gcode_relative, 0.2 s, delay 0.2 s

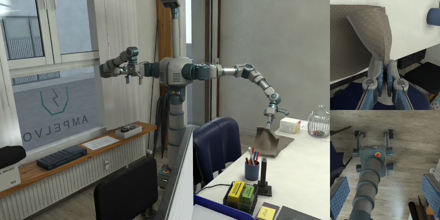R 360 -130 1173, 0 0 -100, 0 -100 0, 96. L 101 723 892, 66 -3 -75, 74 -12 66, 4. Base. Camera 1949 1033 1539, -83 -48 -27, -49 87 -4

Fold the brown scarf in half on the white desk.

T2 G91 G1 X-25.2 Y5.1 Z0.2 A-0.2 B-1.1 C-0.6 S0.0
